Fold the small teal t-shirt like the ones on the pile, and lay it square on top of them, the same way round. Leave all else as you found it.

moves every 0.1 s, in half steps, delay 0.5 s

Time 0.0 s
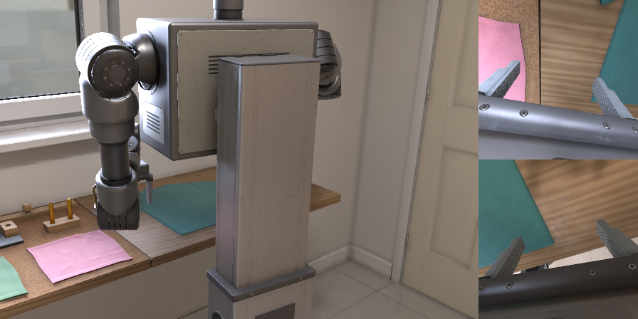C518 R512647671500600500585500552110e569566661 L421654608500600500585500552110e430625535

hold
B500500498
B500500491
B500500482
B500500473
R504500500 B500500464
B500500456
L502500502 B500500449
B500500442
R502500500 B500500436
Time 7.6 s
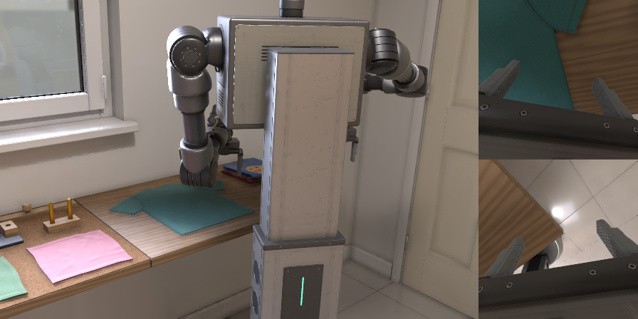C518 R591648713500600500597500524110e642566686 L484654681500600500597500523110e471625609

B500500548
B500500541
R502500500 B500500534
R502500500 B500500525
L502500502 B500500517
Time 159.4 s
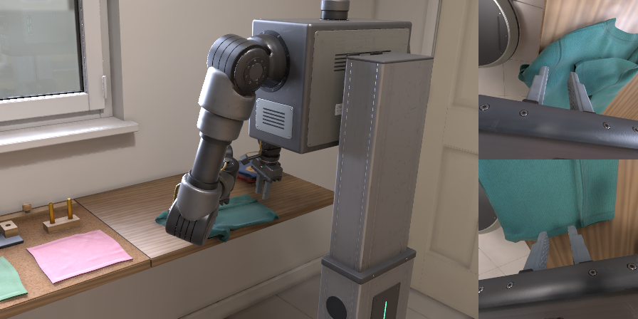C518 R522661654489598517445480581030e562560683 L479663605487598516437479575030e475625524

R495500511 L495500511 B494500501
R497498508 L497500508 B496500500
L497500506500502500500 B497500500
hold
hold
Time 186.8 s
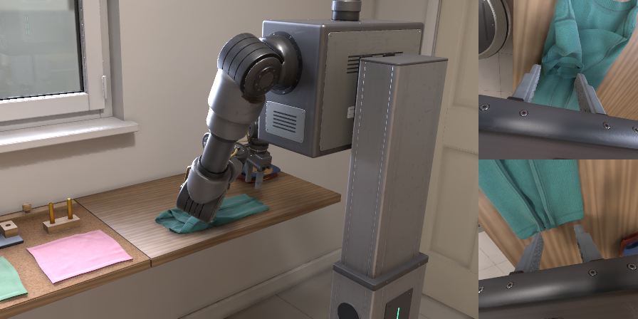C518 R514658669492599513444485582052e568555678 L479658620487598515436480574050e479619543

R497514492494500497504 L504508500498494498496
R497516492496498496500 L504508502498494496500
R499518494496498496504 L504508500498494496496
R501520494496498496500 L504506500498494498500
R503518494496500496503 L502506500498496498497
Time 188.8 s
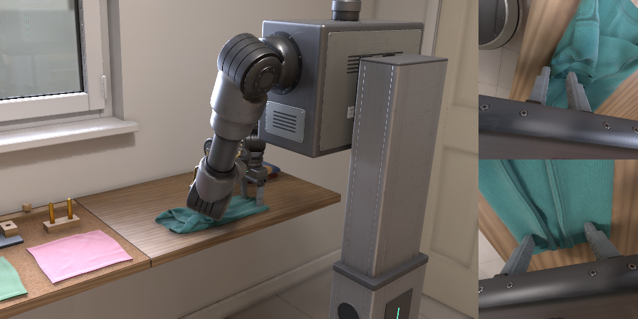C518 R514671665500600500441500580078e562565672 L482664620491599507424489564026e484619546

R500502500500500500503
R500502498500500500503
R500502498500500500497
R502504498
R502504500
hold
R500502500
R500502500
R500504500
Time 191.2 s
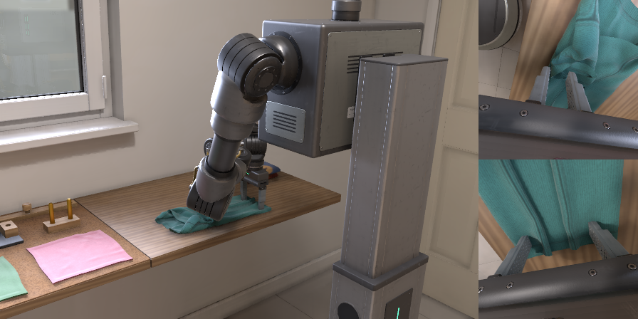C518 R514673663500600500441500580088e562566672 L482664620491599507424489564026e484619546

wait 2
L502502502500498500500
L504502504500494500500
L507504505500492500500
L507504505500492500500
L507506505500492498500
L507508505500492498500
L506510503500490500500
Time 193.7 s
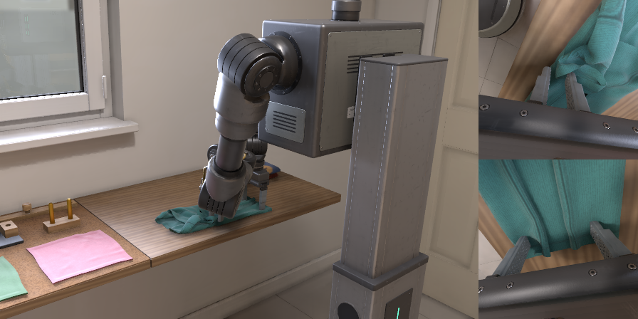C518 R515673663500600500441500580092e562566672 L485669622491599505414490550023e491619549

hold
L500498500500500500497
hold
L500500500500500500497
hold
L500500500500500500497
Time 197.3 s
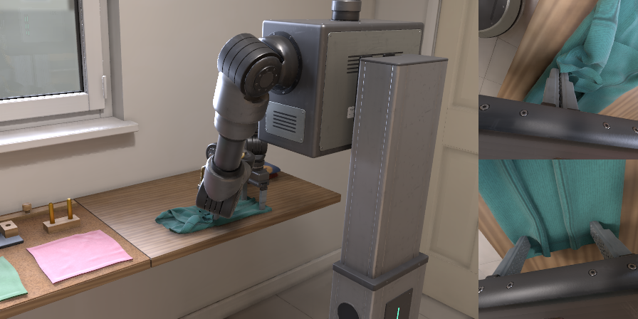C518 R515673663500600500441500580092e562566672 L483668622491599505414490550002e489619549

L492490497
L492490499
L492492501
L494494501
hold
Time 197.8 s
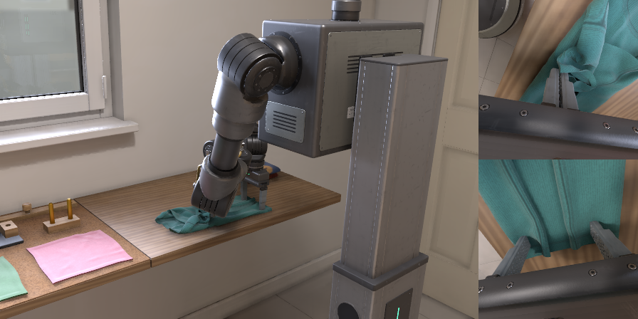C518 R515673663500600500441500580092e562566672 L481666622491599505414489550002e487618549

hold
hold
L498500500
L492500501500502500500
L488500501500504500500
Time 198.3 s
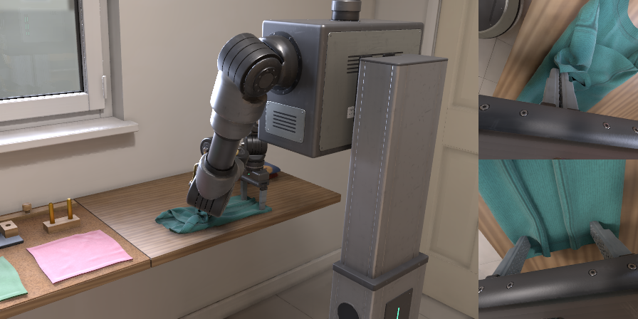C518 R515673663500600500441500580092e562566672 L479664621491599505414490550002e484618549

L488500501500506500500
L488500501500506500500
L488498499500506500500
L490498499500506500500
L490500501500504500500
L490500501500504500500
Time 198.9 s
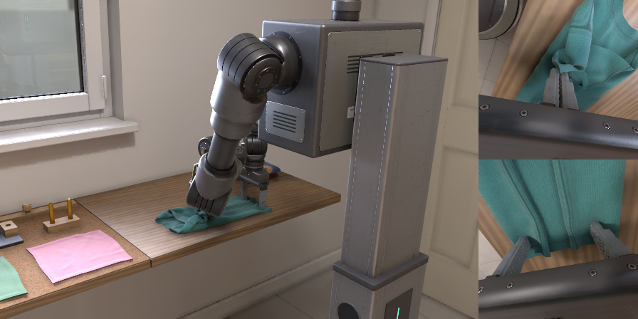C518 R515673663500600500441500580092e562566672 L478664621491599505415490552002e484618549

L488498501500504500500
L488498499500506500500
L488498499500506500500
L488498499500506500500
L488498499
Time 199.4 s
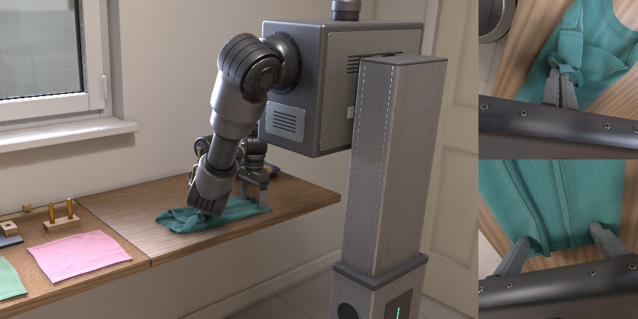C518 R515673663500600500441500580092e562566672 L475664622492599506417490556002e484618549

L488498501500504500500
L488498501500506500500
L488498501
L488500501500504500500
L486500501500506500500
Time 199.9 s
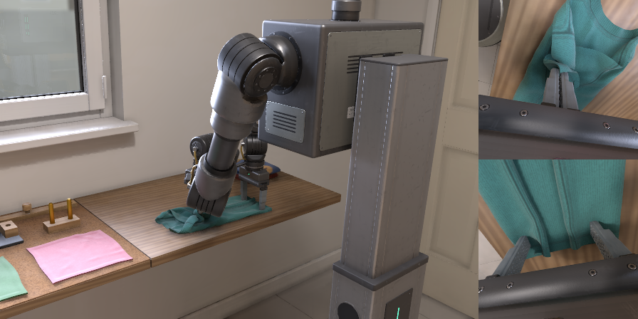C518 R515673663500600500441500580092e562566672 L472663622492599506420490559002e484618548

L488500501
L490500499500504502500
hold
hold
hold
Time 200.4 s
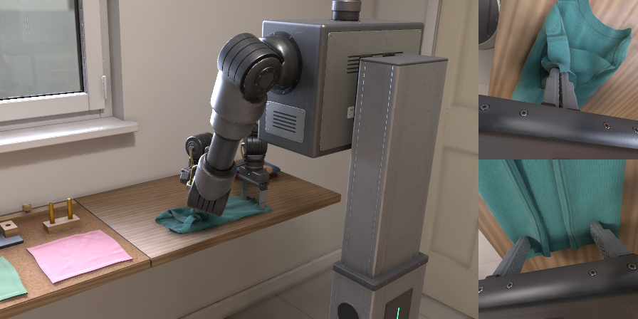C518 R515673663500600500441500580092e562566672 L469663622492599506422490562002e483618549

L496498504500502500500
L495496509500504500500
L493494511500506500500
L495494511500506500500
L495494511502506500500
L495496511502506500500
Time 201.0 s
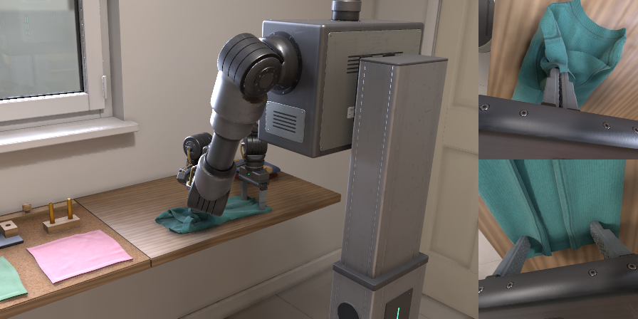C518 R515673663500600500441500580092e562566672 L467663622492599507424489564002e483618548

L495496511500506502500
L495496513500506502500
L495498513500508502500
L495500513500508500500
L497500512502508500500
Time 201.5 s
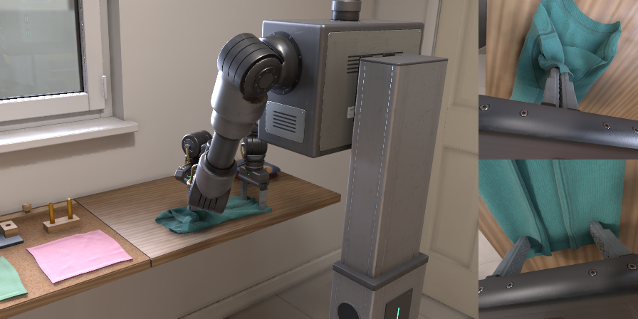C518 R515673663500600500441500580092e562566672 L466662624492599507427489567002e484617550

L498498514502506500500
L499500512500506500500
L500498514500508502500
L500500514500508502500
L500500514502506502500
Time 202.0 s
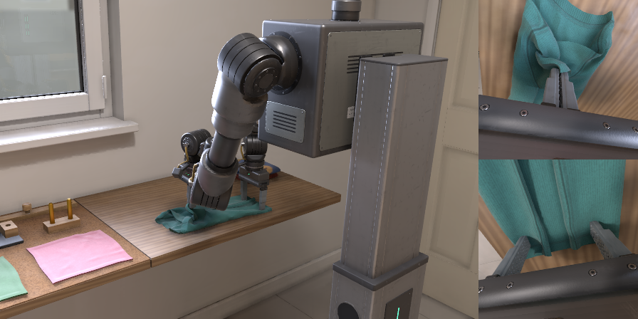C518 R515673663500600500441500580092e562566672 L465661627492599508431489572002e485616553

L500502514502506500500
L501504514500508500500
L503504514500508500500
L503504514500506502500
L503504512502506502500
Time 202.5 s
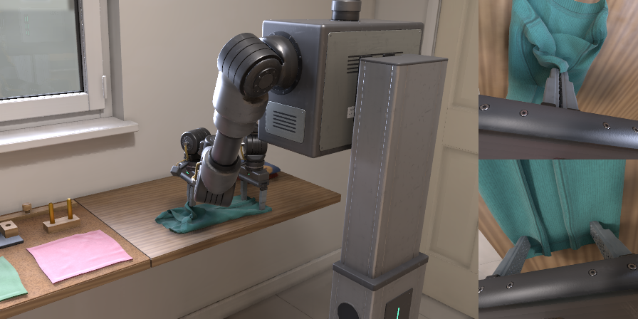C518 R515673663500600500441500580092e562566672 L464661631492599509436488576002e487615556

L503504512502506502500
L505504510500506500500
L505504510500504500500
L503502508
hold
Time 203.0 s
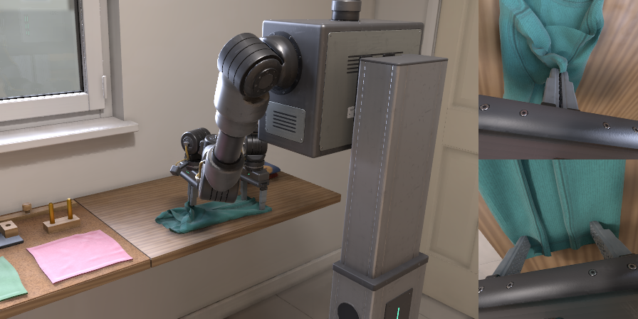C518 R515673663500600500441500580092e562566672 L465662634492599510440487579002e489614558

hold
L500500500
hold
L500500500500502500500
Le497506490
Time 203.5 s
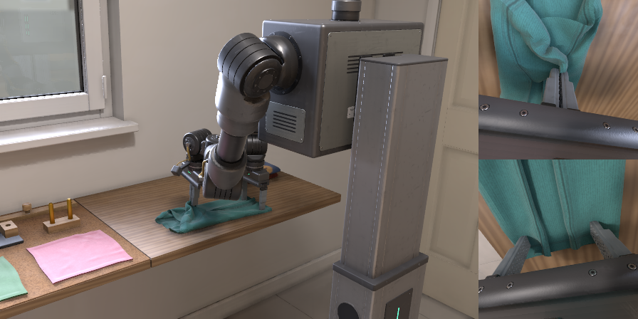C518 R515673663500600500441500580092e562566672 L466663636492599511443486581002e491613560

hold
Le494508485
hold
L498504498
L500508500502500500500
L502510500e503506492
L502512500
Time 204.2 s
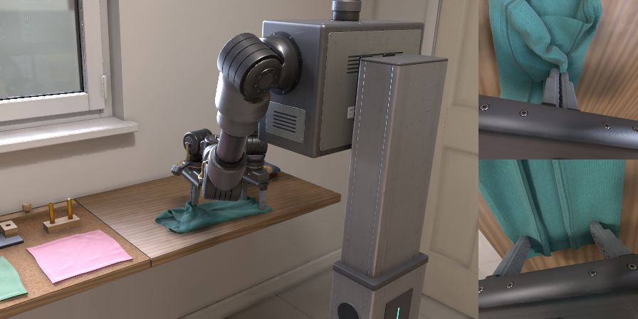C518 R515673663500600500441500580092e562566672 L466663637492599511444486582002e491614559

L500512500502500502500
L500514502
L502514502502500502500
L502514500
L502512500502500502500
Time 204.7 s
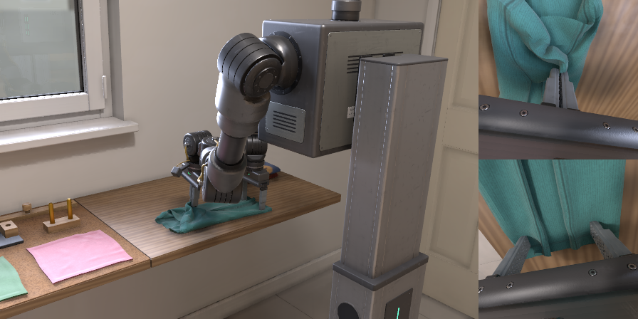C518 R515673663500600500441500580092e562566672 L466664637492599512444486581002e491615557

L502510500
L502510500502502502500e499506490
L502510500502502500506e497506490
L500508500502500500500
L498500502500500500509
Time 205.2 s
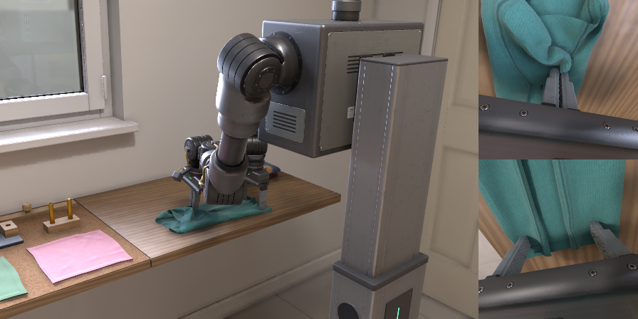C518 R515673663500600500441500580092e562566672 L466667637491599513444484581002e492616556

L498498502500500500500
L498498502500500500506
hold
L498498502500500500505
hold
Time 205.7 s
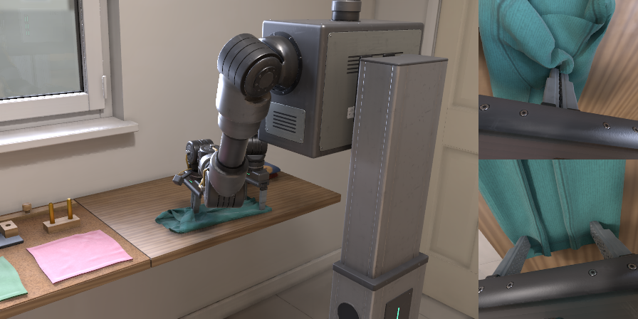C518 R515673663500600500441500580092e562566672 L467670637491598514444483581005e492617554

L498498502
hold
L500498500500500500503
L500492498
L500484498500498500504
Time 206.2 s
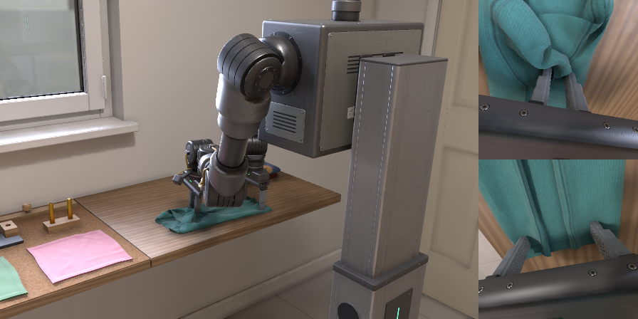C518 R515673663500600500441500580092e562566672 L466670637490598514444483581022e492616555

L498478498502498502500
L498476496502498502505
L497476492
L497474490500498500504
L495474488
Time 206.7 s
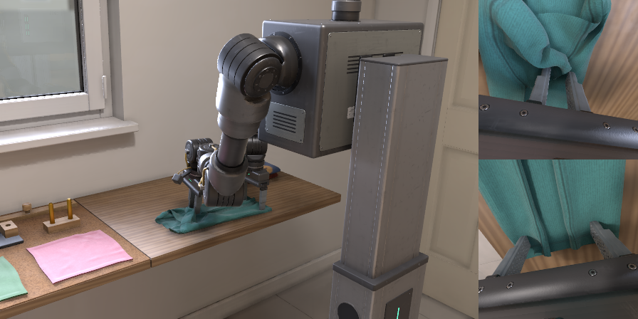C518 R515673663500600500441500580092e562566672 L466669637490598514444483581025e492616555

L495476487502496502505
L494476485
L494478483502498502504
L492480481500498500500
L492482481500498500503
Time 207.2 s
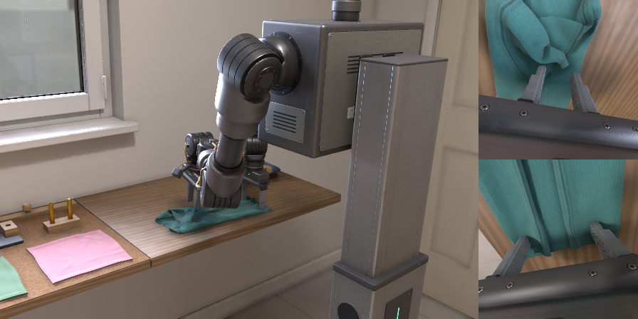C518 R515673663500600500441500580092e562566672 L465663636489598515443481580038e490617553

L492484481500498500500
L492488483
L495494488500498500500
hold
hold
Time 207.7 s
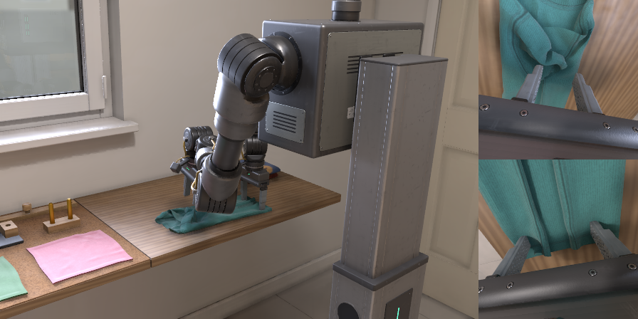C518 R515673663500600500441500580092e562566672 L464657632488598517442480579047e487618550

hold
L500504500498502500497
L500510498498506498494
L500514498496508496500
L500516498496508496491
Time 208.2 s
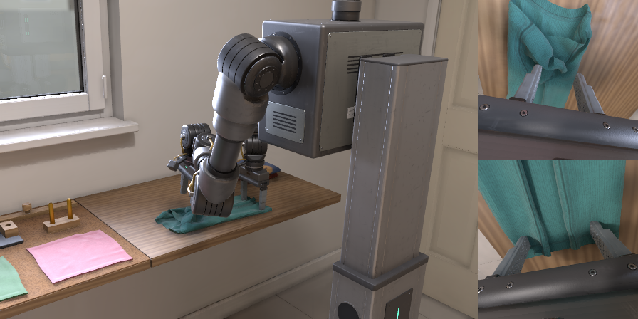C518 R515673663500600500441500580092e562566672 L462654629488598517440479578050e485619547

L500518500494508497500
L500520500494508497497
L500520502494508497500
L500520500494510497496
L500520500494510497500
L502520500496510496497
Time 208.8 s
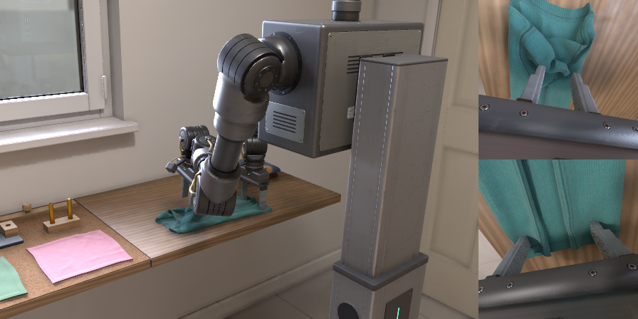C518 R515673663500600500441500580092e562566672 L462657628490598514444482581040e487619548

L502518500496508496500
L502518500494508497497
L500516502494508499500
L500518502496508498497
L500518500496508496500
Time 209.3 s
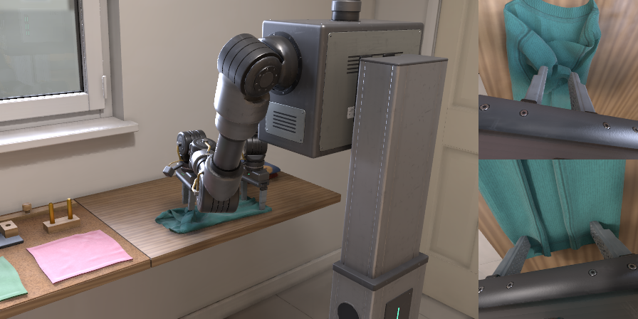C518 R515673663500600500441500580092e562566672 L462662628494599509450489586033e489618550

L500514498496506496500
L500510498
hold
hold
hold
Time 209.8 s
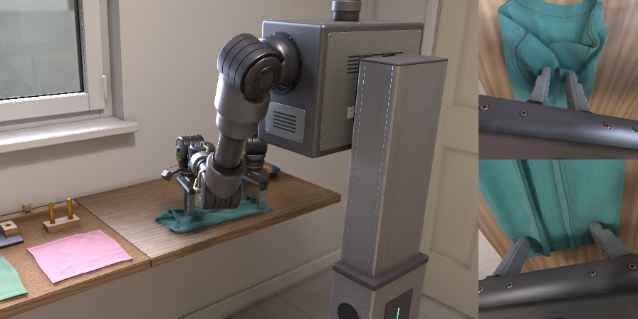C518 R515673663500600500441500580092e562566672 L463667629497600505456494590024e489617553

hold
hold
L500502500
L500504500
L500504500
L500504500
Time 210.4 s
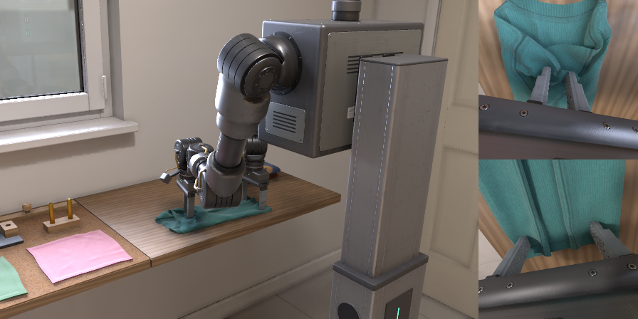C518 R515673663500600500441500580092e562566672 L463669628498600503458496591024e490617554

hold
L500504500
hold
L500504500
L500504500
L500504500
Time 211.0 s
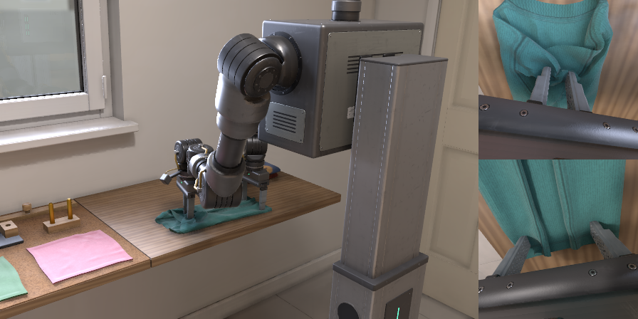C518 R515673663500600500441500580092e562566672 L463670628498600503458496591024e490617554

L500504500
hold
L500504500
hold
L500504500
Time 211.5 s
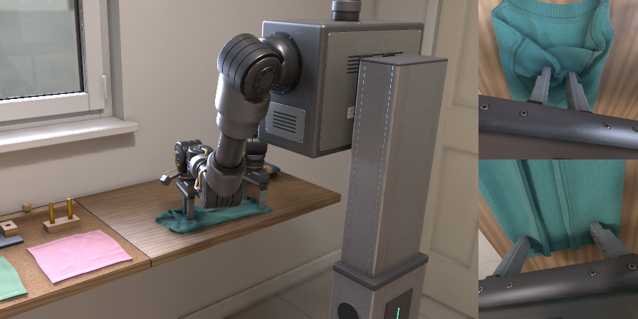C518 R515673663500600500441500580092e562566672 L462671628498600503458496591024e490617554

hold
hold
hold
L498490498
L496480498
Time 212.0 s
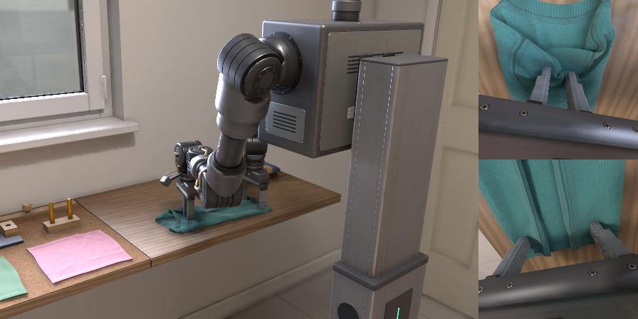C518 R515673663500600500441500580092e562566672 L462671628498600503458496591024e490617554

L496474496
L496472496
L495472494
L496474496500500500513
L496484496498496500500
L495494494498490500526
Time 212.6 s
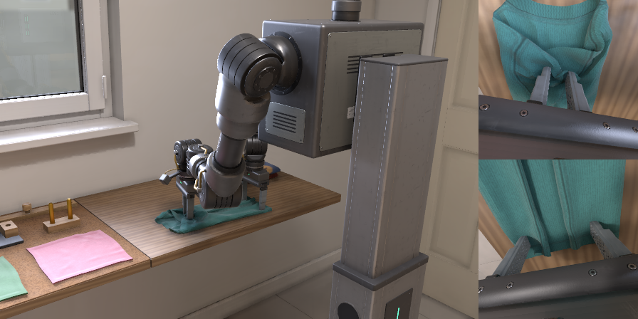C518 R515673663500600500441500580092e562566672 L462669628498600503458496591024e490617554

L495502492498488498500
L497502492500488498523
L495500494500486500500
L495498494498486500513
L495498492498488500500
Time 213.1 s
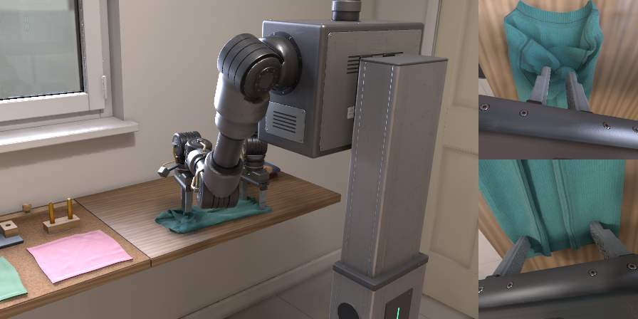C518 R515673663500600500441500580092e562566672 L461663627498600503457496590032e488617553

L495500492498488498512
L495500492498486498500
L495500494498486500500
L496506496
L498512498
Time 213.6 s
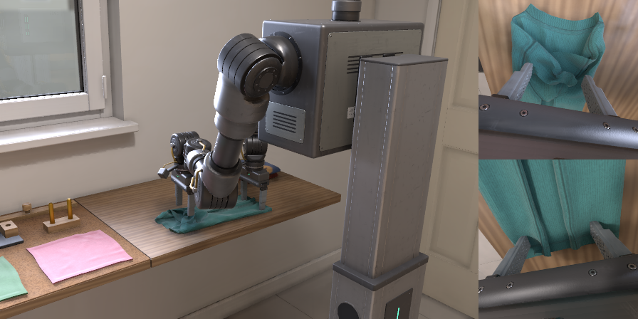C518 R515673663500600500441500580092e562566672 L460663625499600502447498585076e487617553

L500514500
L502516502
L500516502
L500516502
L500514502
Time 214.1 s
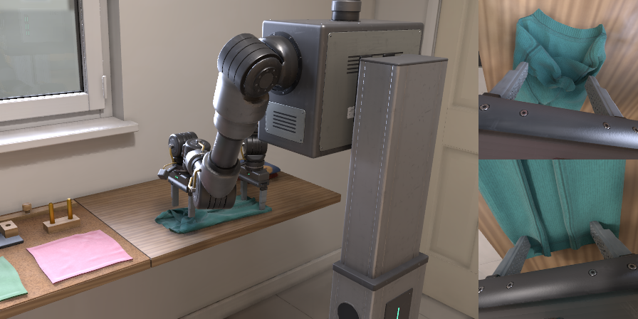C518 R515673663500600500441500580092e562566672 L459664624499600500439499579088e486617552

L500512502
L500508500
hold
hold
hold
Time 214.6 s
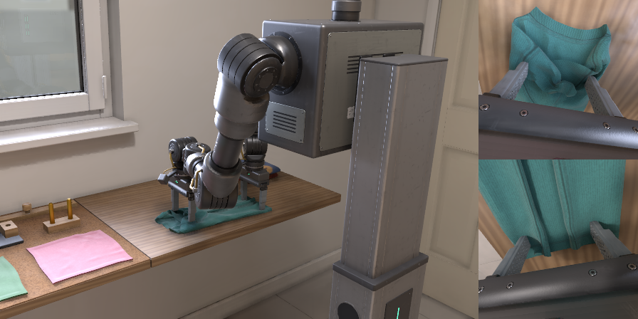C518 R515673663500600500441500580092e562566672 L459668624499600500439499579088e487617553

hold
L500502500
L500504500
hold
L500502500
L500504500
hold
L500504500
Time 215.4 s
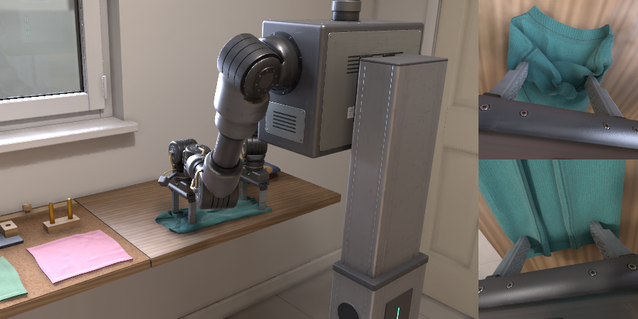C518 R515673663500600500441500580092e562566672 L459670625499600500439499579088e488617553

hold
L500502500
L502502500
L502504500
L500504500
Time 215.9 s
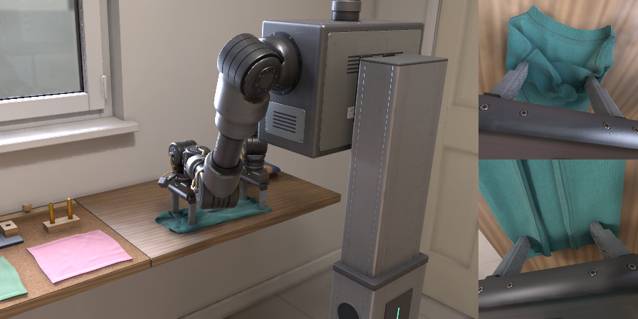C518 R515673663500600500441500580092e562566672 L459671624499600500439499579088e488617553

L500504500
L500502500500500500504
L500504500
hold
L500504500
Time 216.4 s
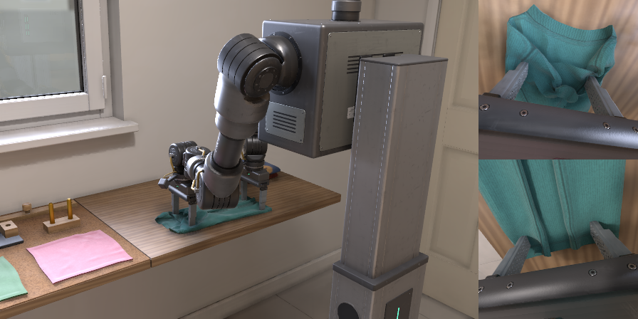C518 R515673663500600500441500580092e562566672 L459671624499600500439499579088e488617553

L500502500500500500504
L500502500
L500502500500500500504
hold
L500502500502500500504
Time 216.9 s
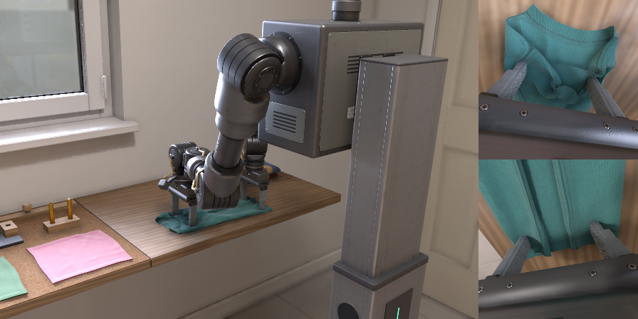C518 R515673663500600500441500580092e562566672 L459672624499600500439499579092e488617553

hold
L502502500500500500504
hold
hold
L500502500
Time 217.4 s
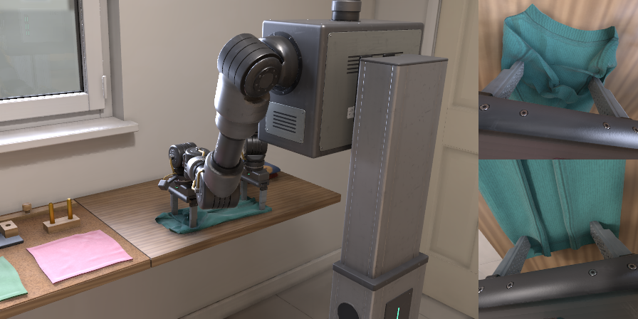C518 R515673663500600500441500580092e562566672 L459672624499600500439499579103e488617553

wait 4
L500490498502502502500
L498478496
L495470494504502504500
L493466493506504503500
L493466491507504505500
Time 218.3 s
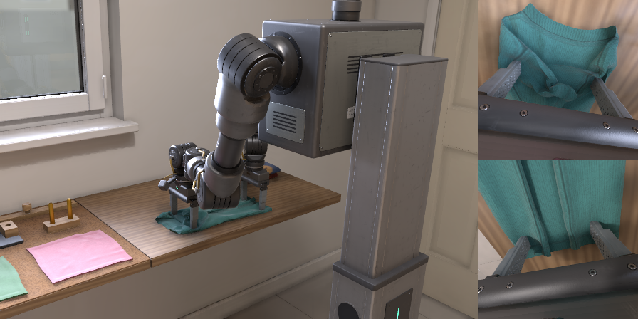C518 R515673663500600500441500580092e562566672 L459673624499600500439499579107e489617553

L493466489505504506500
L495466487505504506500
L492466481504504504500
L491468477506506503500
L489472471507506505500
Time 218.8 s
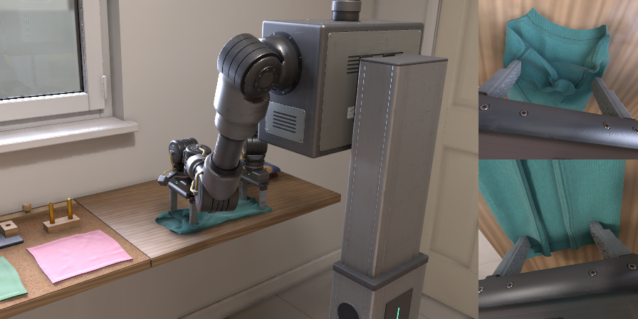C518 R515673663500600500441500580092e562566672 L458667623497600503441495580107e487618550

L486474465507504505500
L486472461507504505500
L485476455507506505500
L485478451507506507500
L484484447507506507500
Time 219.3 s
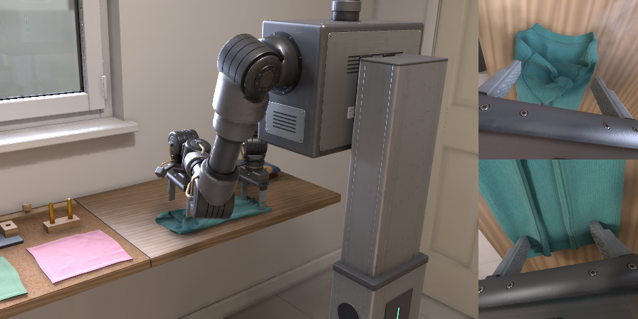C518 R515673663500600500441500580092e562566672 L456659620493599509444489582107e485620544

L484486441507504505500
L487488439507506505500
L491490437505506506500
L497492436505506506500
L499494434507504505500
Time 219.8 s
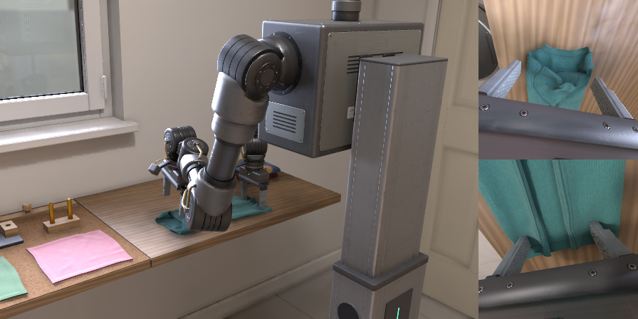C518 R515673663500600500441500580092e562566672 L453652609488598515449481584107e484624533

L499496434507504505500
L497498434505504506500
L499500436505504506500
L502500439505504506500
L506502443505504506500
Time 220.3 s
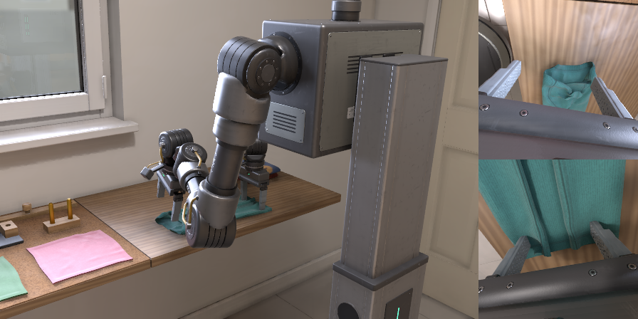C518 R515673663500600500441500580092e562566672 L450649594485596521454474585107e486627517

L506502445505504506500
L509504449504502504500
L509502455504502504500
L505502471
hold
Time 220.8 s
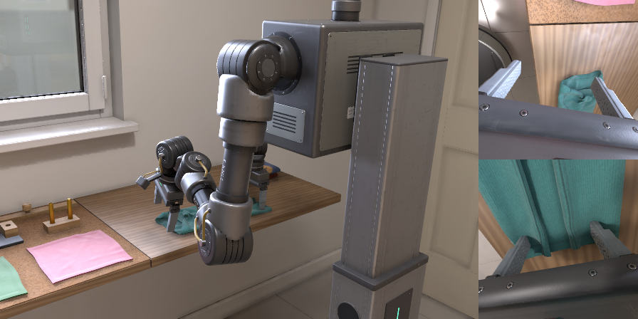C518 R515673663500600500441500580092e562566672 L450649578481594527459467585107e496628503

hold
hold
L500500500
R502502500
R504502504
